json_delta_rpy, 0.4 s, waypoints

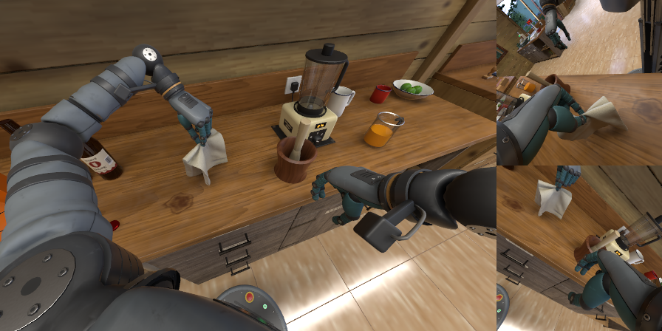R 345 -50 163, 0 0 -100, 71 70 0, 44, tips 15 17 124, 24 76 126, 6 76 125, -10 40 66, -21 39 60. L 402 323 160, 0 0 -100, 0 100 0, 0, tips 15 -40 125, 16 -55 126, 7 -45 63, -10 -43 56, -22 -42 51. Camera 125 35 489, 59 28 -76, 43 -90 0

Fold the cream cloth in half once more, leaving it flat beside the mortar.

{"right": {"position": {"x": 0.1, "y": 0.1, "z": -0.1}, "thumb": {"thumb_x": 0.0, "thumb_y": -0.6, "thumb_z": 0.1}, "index": {"index_x": 0.2, "index_y": 0.1, "index_z": 0.4}, "middle": {"middle_x": -0.1, "middle_y": 0.1, "middle_z": 0.0}, "ring": {"ring_x": 0.1, "ring_y": -0.1, "ring_z": -0.7}, "little": {"little_x": 0.2, "little_y": 0.0, "little_z": 0.1}}, "left": {"position": {"x": 0.6, "y": 0.6, "z": -0.4}, "thumb": {"thumb_x": 1.2, "thumb_y": -14.7, "thumb_z": -5.3}, "index": {"index_x": 2.5, "index_y": 14.9, "index_z": -5.7}, "middle": {"middle_x": 0.0, "middle_y": 0.3, "middle_z": 0.5}, "ring": {"ring_x": -0.1, "ring_y": -0.3, "ring_z": -0.1}, "little": {"little_x": 0.4, "little_y": 0.0, "little_z": -0.1}}}
